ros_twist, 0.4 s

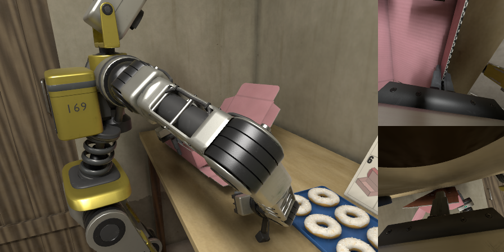R 312 -236 26, 16 90 -39, -98 18 0, 0. L 283 88 56, 29 -9 -95, -96 4 -29, 3. Base. Camera -119 -773 477, 43 84 -32, 88 -47 -5

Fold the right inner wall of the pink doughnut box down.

right_twist: {linear: {x: 0.003, y: 0.053, z: 0.000}, angular: {x: 0.00, y: 0.00, z: 0.00}}
right_gripper: {position: 0.000}
left_twist: {linear: {x: 0.000, y: 0.000, z: 0.000}, angular: {x: 0.00, y: 0.00, z: 0.00}}
left_gripper: {position: 0.000}
cmd_vel: {linear: {x: 0.000, y: 0.000}, angular: {z: 0.000}}
